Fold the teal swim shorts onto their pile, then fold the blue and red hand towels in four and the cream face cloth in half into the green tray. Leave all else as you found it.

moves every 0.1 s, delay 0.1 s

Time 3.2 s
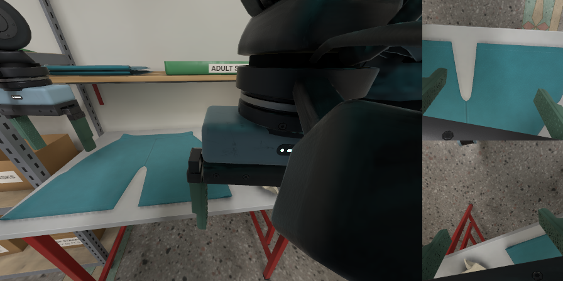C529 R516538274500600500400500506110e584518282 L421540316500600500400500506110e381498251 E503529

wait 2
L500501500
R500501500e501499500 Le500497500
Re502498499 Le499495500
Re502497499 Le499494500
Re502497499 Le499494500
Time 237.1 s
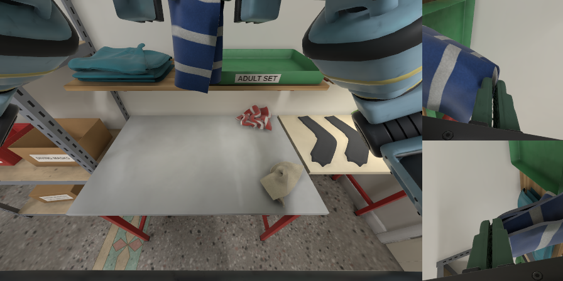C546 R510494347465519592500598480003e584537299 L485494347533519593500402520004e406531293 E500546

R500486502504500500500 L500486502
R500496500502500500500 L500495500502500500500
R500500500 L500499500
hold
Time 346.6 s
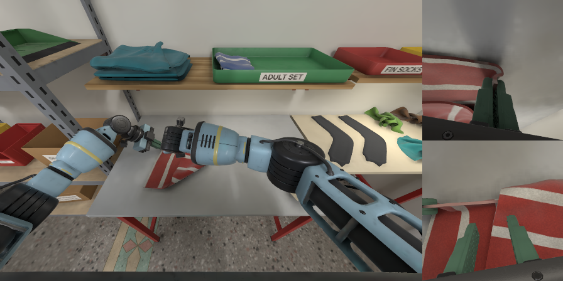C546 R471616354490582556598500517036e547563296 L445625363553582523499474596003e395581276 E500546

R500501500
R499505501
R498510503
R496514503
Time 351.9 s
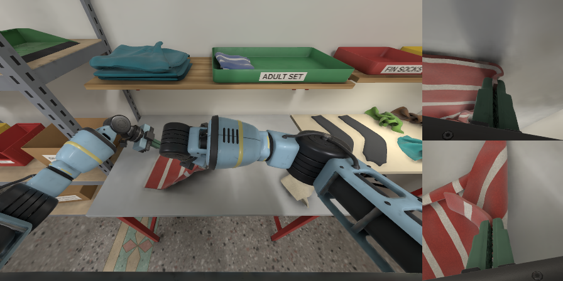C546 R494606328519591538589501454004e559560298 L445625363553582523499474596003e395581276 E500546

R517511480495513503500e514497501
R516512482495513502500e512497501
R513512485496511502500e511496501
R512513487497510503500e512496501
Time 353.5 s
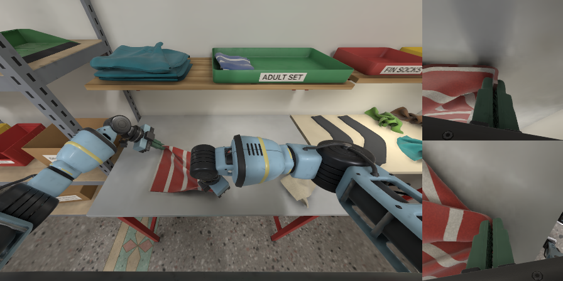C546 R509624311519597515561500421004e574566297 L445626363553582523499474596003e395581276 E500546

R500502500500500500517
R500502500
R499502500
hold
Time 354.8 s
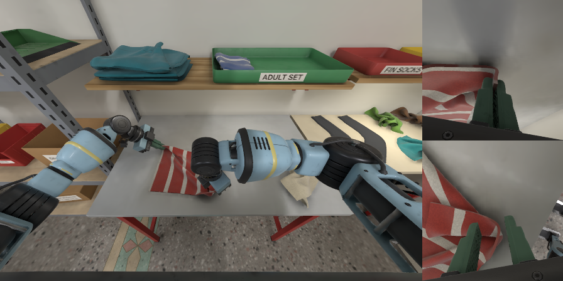C546 R509616311514598516557505418031e576563297 L445626363553582523499474596003e396581276 E500546

R520493514503510511500
R523494518503510511500
R523496520504510512500
R522499521504511512500e535501487
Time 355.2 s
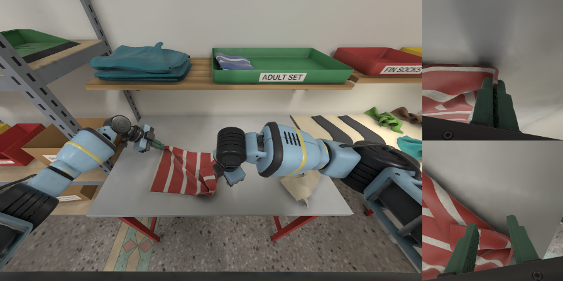C546 R518613318501598520543517411036e590564294 L445626363553582523499474596003e395581276 E500546

R520500521504511512500
R517500522504510512505
R515500523504510511500
R514501524503510510497
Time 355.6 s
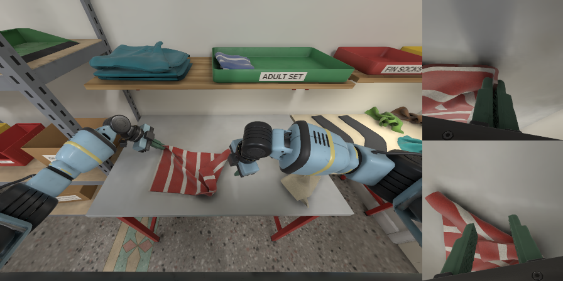C546 R526612327487595527524529407041e604564288 L445625363553582523499474596003e395581276 E500546

R513502524503509510500
R512503524503508510500
R510502522503507509500
R508502519503507507500
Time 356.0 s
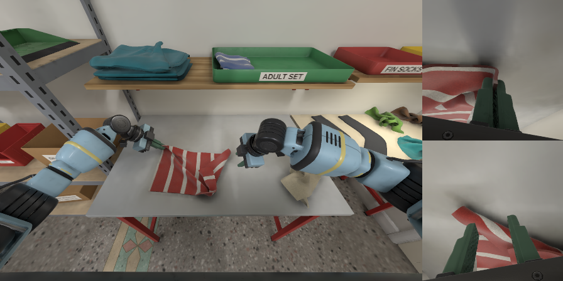C546 R531613338477591533507535407038e610567283 L445625363553582523499474596003e395581276 E500546

R505502512502504504500
hold
hold
hold
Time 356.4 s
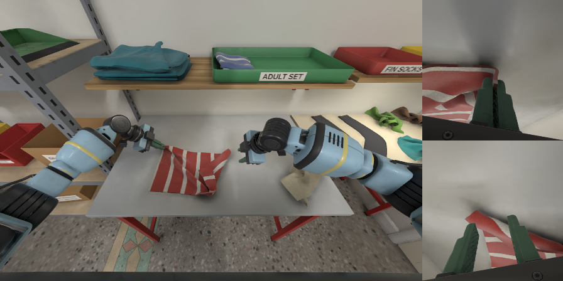C546 R533613342474589536500538407038e612568281 L445625363553582523499474596003e395581276 E500546

hold
R500500501501496499500
R500500502502492497500
R499500503503490496500
R499500503503489496500
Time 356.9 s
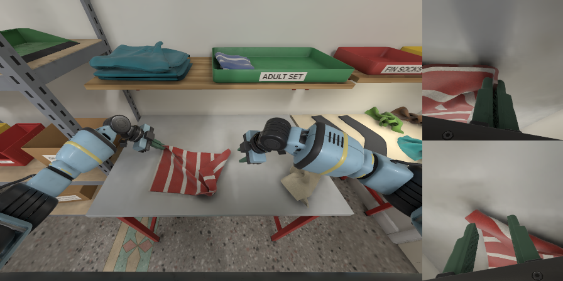C546 R533613342474589536506539408038e612568281 L445625363553582523499474596003e395581276 E500546

R499500503503489496500
R500500504503488496500
R500501504503488496500
R499501504504487496500
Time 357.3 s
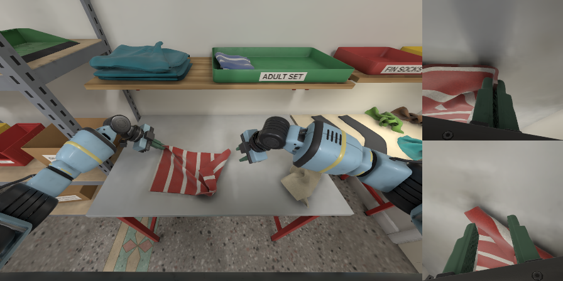C546 R533613344473589536525542413038e611567282 L445625363553582523499474596003e395581276 E500546

R498501504504486495500
R499501504504486495500e498493503
R499501504504485495500
R499501505504485495500
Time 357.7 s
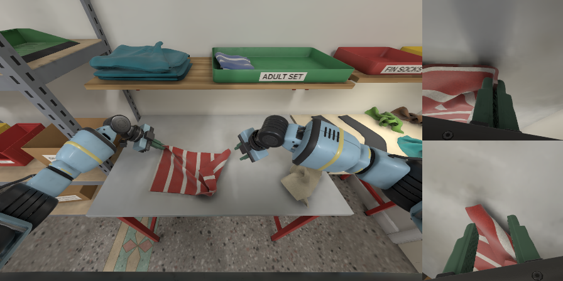C546 R532614345472589535545545422038e611565283 L445625363553582523499474596003e395581276 E500546

R499502504504485494500
R499501505504485494500
R498501505504484495500
R498502505504484495500
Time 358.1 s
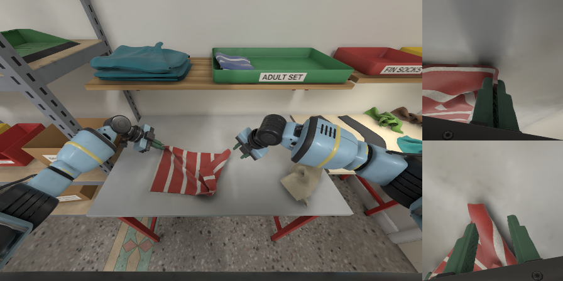C546 R532615348472589535565544438038e610563284 L445626363553582523499474596003e395581276 E500546

R499502505505484494500
R499502505505484494500
R499501505505483494500
R498501505504483494500
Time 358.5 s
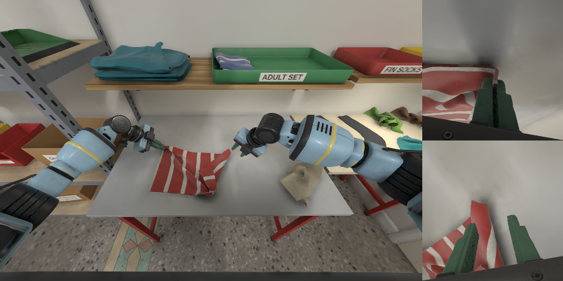C546 R531616350471590534581542459038e608562286 L445625363553582523499474596003e395581276 E500546

R498502505504484495500
R498502506504484495500
R498502505504484494500
R498502505505484494500
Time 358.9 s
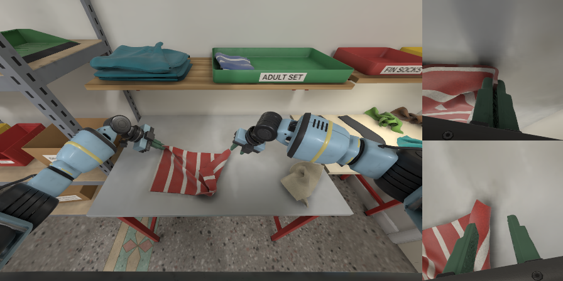C546 R531616352470590532592536484038e606562287 L445625363553582523499474596003e395581276 E500546

R498503505505485495500
R498503505504485495500
R498503505504485495500
R498502505504486495500
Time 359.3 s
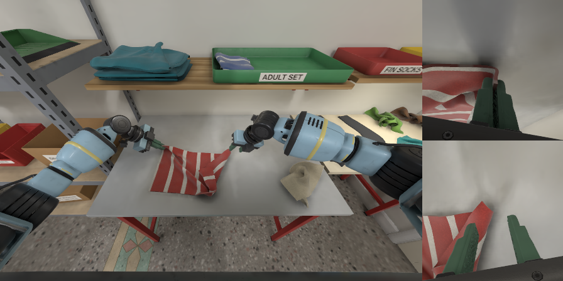C546 R530618354470590531596528508038e604561288 L445625363553582523499474596003e395581276 E500546

R497502504504487495500e495495504
R497503504503487495500
R498504504503487496500
R498503504503488496500
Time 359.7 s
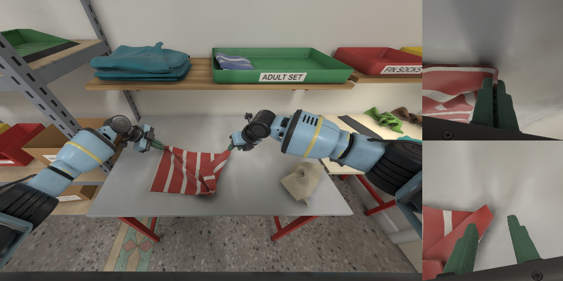C546 R528619356471591530593520530038e602559290 L445625363553582523499474596003e395581276 E500546

R498503504503489496500
R498502504503489496500
R498502503503490496500
R498502503503491497500
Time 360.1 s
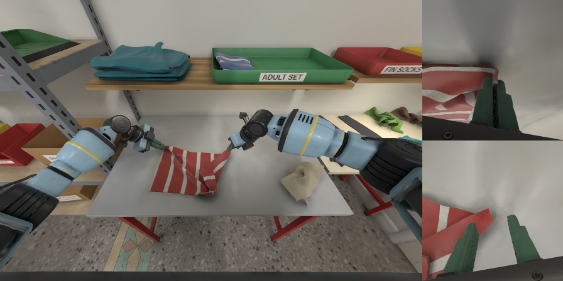C546 R528620358471591530588513546038e600559291 L445625363553582523499474596003e395581276 E500546

R499502502502494499500
hold
R500500500500500500500
hold
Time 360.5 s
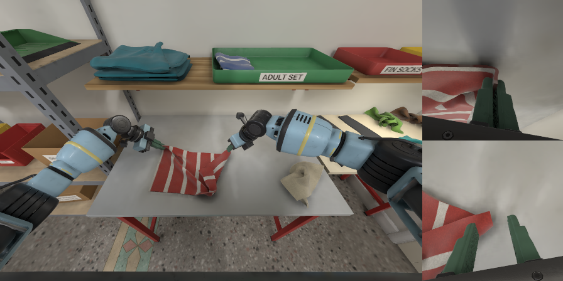C546 R527621359471591530583509555038e599560291 L445625363553582523499474596003e395581276 E500546

hold
R499503501
R497507502
R496510503
R497511503
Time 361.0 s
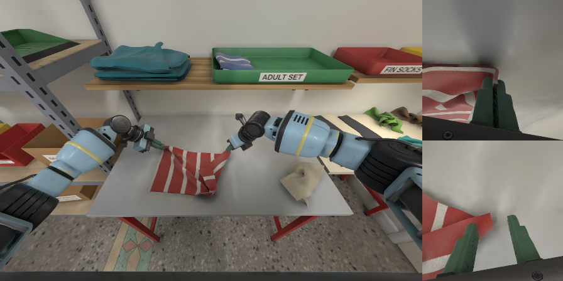C546 R526623359471591530583509555038e598560292 L445625363553582523499474596003e395581276 E500546

R497511503
R496511503
R496510503
R497509503
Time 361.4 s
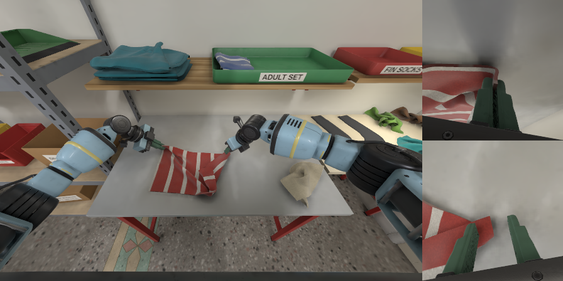C546 R525627361471591530583509554038e595563292 L445625363553582523499474596003e395581276 E500546

hold
hold
hold
R500502500
R500503500
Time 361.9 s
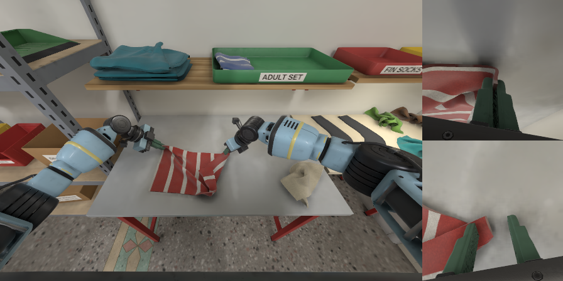C546 R524629362471591530583509554038e593564292 L445625363553582523499474596003e395581276 E500546

R500503500
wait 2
R500503500
R500504500
hold
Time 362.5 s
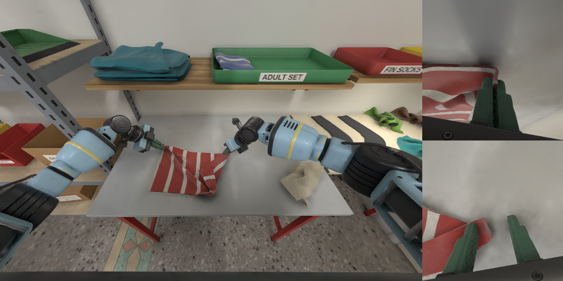C546 R524630362471591530583509554038e593565292 L445625363553582523499474596003e395581276 E500546

hold
R499503500500500499494
R499503499500500499489
R498503498
R499503499500500499494
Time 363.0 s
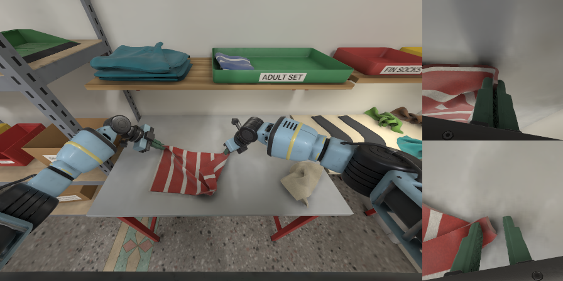C546 R523630361471591530583509555027e593565293 L445625363553582523499474596003e396581276 E500546

R498503498
R499503499500500500495
R498503498
R498503498499501499493
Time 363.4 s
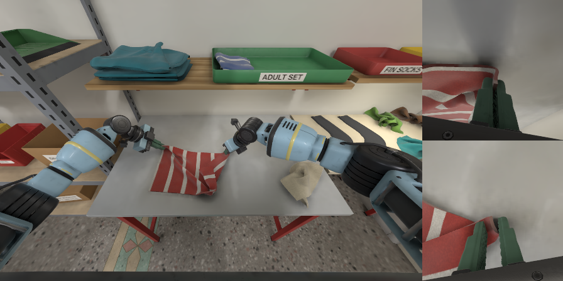C546 R523630361470591530583509555016e593565293 L445625363553582523499474596003e395581276 E500546

R498502498
R498502498500500500497
hold
R498503498
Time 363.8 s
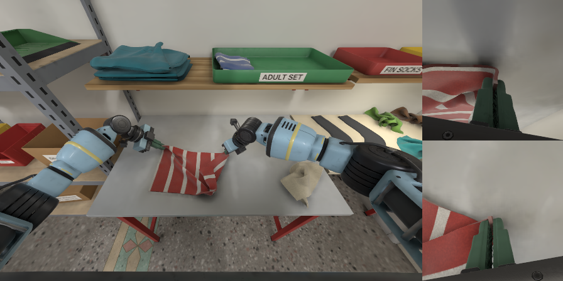C546 R522629360471591530584509554004e593565293 L445625363553582523499474596003e395581276 E500546

R497503498
R497502498
hold
hold
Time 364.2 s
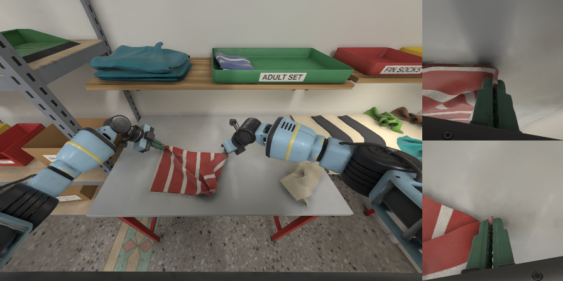C546 R521629360471591530584509554004e592565293 L445625363553582523499474596003e395581276 E500546

hold
R500500499499504501500 L500500499500500501500
R501497499498508502500 L500499498
R502496499497510503500e504496500 L500498498500500501500
R502494499498510504500 L500498498501500502500
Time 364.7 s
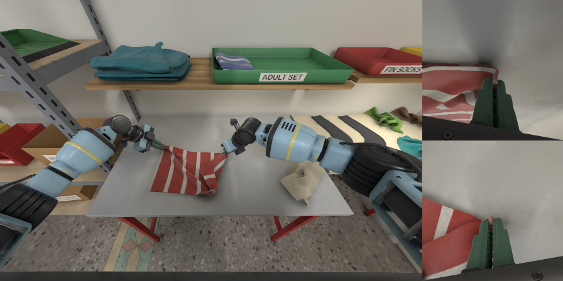C546 R521629359471591530586511549004e593565292 L445625363552582523499473596003e395581276 E500546

R501493499498511504500 L501498497
R501493499497511504500 L500498497501499501500
R502494499497512505500 L500498497501499502500
R502494499497512505500 L500497497501499502500
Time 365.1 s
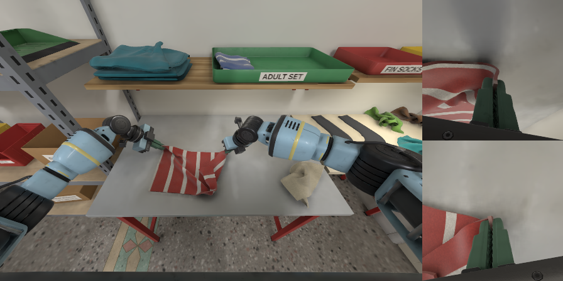C546 R522626359471590531592518534003e595563292 L445624361550583525499472596003e393581275 E500546

R502494498497512504500 L500496497501499502500
R502494498497513504500 L500497497
R502495498497514505500 L500497497501500502500
R502495498497514505500 L500496497501499502500
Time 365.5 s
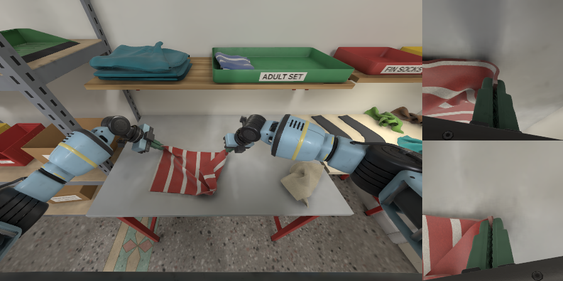C546 R523623358471590533595526515003e597563291 L445623360548584527499470595003e392580273 E500546

R503495498497514505500 L500495497501499502500
R503495498497514505500 L500495497502499502500
R502495498497514505500 L500495497
R502494498497515505500 L500495496501499502500
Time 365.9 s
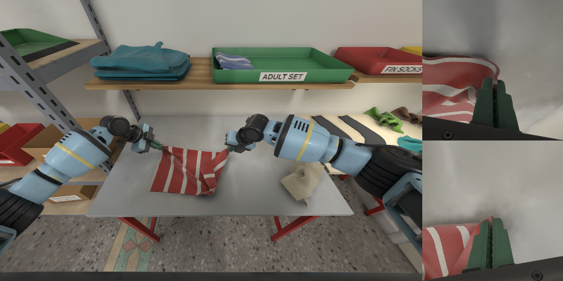C546 R524621357471589535594533493003e599564290 L445621359544585529499468595003e390580272 E500546

R502495498496515506500 L500495496501499502500
R503495497496516506500e505498498 L500494496502500502500
R503494497497516506500 L500494496502500502500
R502493497497516506500 L500493495501499502500
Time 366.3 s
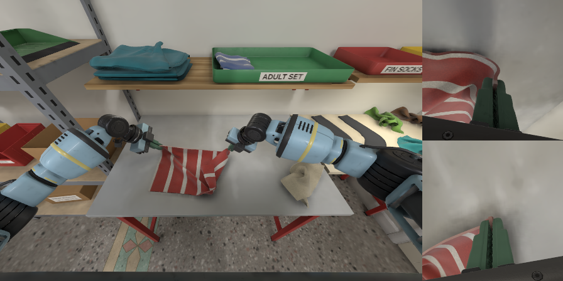C546 R525618356471589537586540470003e601564289 L445618357542585532499466594003e388579271 E500546

R503492496496516506500 L500493494501499502500
R503491495496516505500 L500491495502499503500
R503490495496516506500 L500490494502499503500
R503490494496516506500 L500489493502499503500
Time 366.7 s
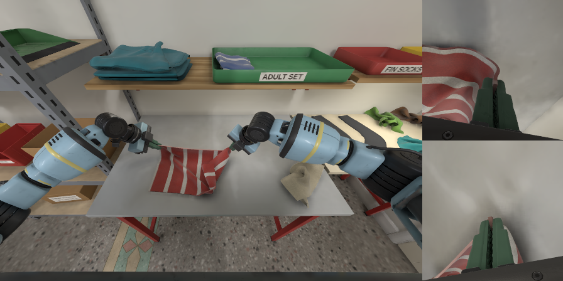C546 R526615354473588539573545448003e603564288 L445615355538586534499463593003e386578270 E500546

R503489494496517506500 L500489493502498503500
R503488493496517506500 L500488492503498503500
R503487492496517506500 L500487491503499503500
R503486491496517506500 L500486491502499503500e493491498
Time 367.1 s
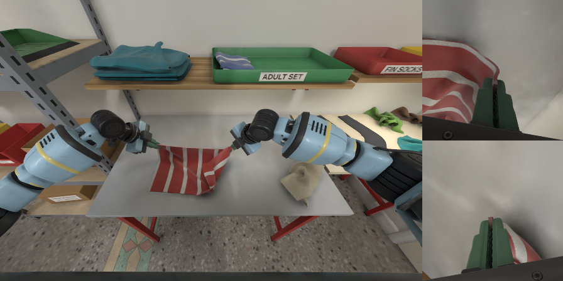C546 R527610351474588540553547430003e605564287 L445610351533586538498460592003e383576268 E500546

R503485491496516506500 L500485491502499503500
R503485490497516505500 L500484490502499503500
R502484489497515505500 L500483489502499503500
R502483489498513505500 L500483488502499503500
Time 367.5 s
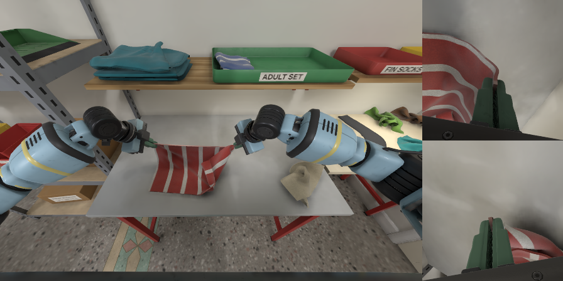C546 R529604347477588541529547417003e607564286 L445604347529586541499457590003e380573267 E500546

R503482487499509504500e507492498 L500482486503499503500
R503480485500507502500 L500480485503499503500
R502478483500506502500 L500478483502499503500
R502478482500506503500 L500477482502499503500
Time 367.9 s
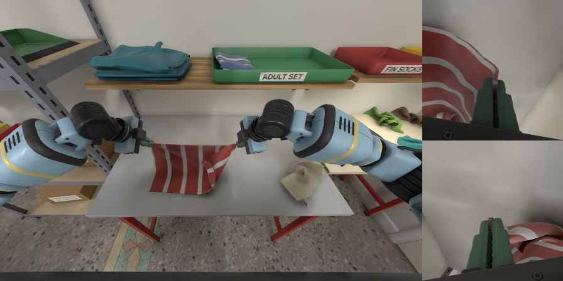C546 R530596341478587543513547413003e610561285 L445596341524586545499453589003e378570266 E500546

R502478482500506502500 L500478482502499503500
R502478482500506502500 L500478482502499503500
R502479483500505502500 L500478483501499502500
R502479484500504501500 L500479484501499502500
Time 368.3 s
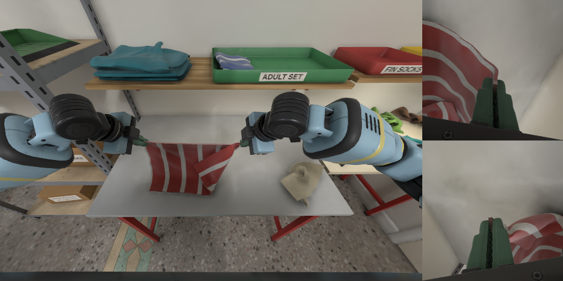C546 R530586333479586546504547412003e612558284 L445586333519585548500451587003e375566265 E500546

R501480484 L500481484
R500481484501500500500 L500482484
R500482485 L500481485
R501482486501500500500 L500482485
